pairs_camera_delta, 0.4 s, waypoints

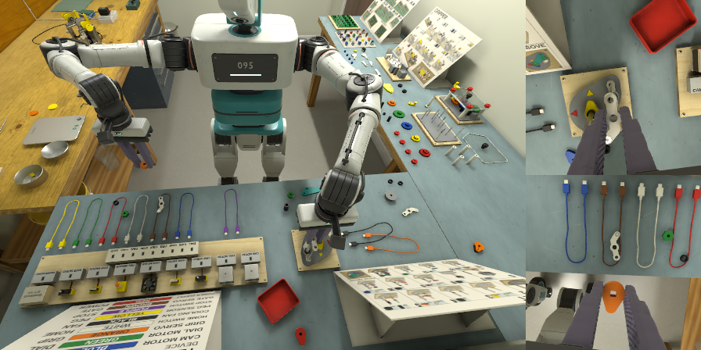R -372 -37 740, -2 59 81, -100 -2 -1, 28. L 142 176 658, -2 59 81, -99 8 -8, 18. Base. Camera 782, 2 -59 -81

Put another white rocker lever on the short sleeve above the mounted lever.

R: position x=+0 y=+0 z=+0 grip=-27 | L: position x=+0 y=+21 z=+29 rotation rx=-0.1 ry=+0.0 rz=-0.1 grip=-18 | base forward=+0 left=+0 turn_left=+0.0
